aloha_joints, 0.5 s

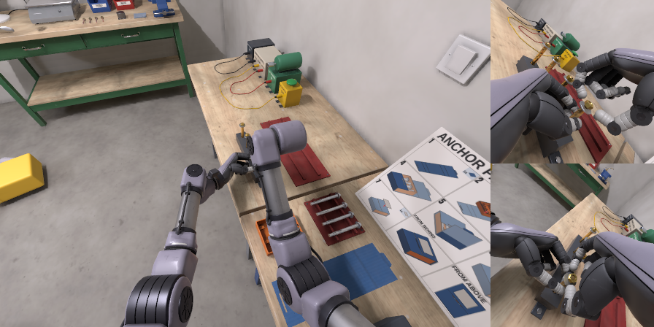R joints 41 -10 85 -6 -89 -5, 659 -188 898, 0 -1 -100, 99 13 0, 12, tips 15 27 109, 23 65 109, 5 44 74, -11 40 66, -27 38 59. L joints 52 -19 33 72 -51 -4, 661 -186 871, -24 -96 -16, -97 25 0, 3, tips 15 -38 124, 21 -55 125, 5 -57 126, -12 -43 56, -28 -40 51. Torso joints 350. Base. Head -16 52. Camera 233 -21 1457, 60 -17 -78, -27 -96 0
[0.910, -0.333, 0.576, 1.250, -0.889, -0.065, 0.03, 0.015, -0.038, 0.124, 0.021, -0.055, 0.125, 0.005, -0.057, 0.126, -0.012, -0.043, 0.056, -0.028, -0.040, 0.051, 0.724, -0.176, 1.477, -0.099, -1.558, -0.096, 0.13, 0.015, 0.027, 0.109, 0.023, 0.065, 0.109, 0.005, 0.044, 0.074, -0.011, 0.040, 0.066, -0.027, 0.038, 0.059, 0.350, 0.000, 0.000, 0.000, -0.273, 0.902]

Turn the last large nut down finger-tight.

[0.905, -0.330, 0.586, 1.245, -0.894, -0.058, 0.00, 0.017, -0.055, 0.117, 0.021, -0.047, 0.122, 0.005, -0.046, 0.120, -0.012, -0.043, 0.056, -0.027, -0.040, 0.051, 0.912, 0.016, 1.211, 0.588, -1.754, -0.879, 0.13, 0.015, 0.027, 0.108, 0.023, 0.066, 0.109, 0.005, 0.044, 0.074, -0.011, 0.040, 0.066, -0.027, 0.037, 0.059, 0.350, 0.000, 0.000, 0.000, -0.274, 0.902]
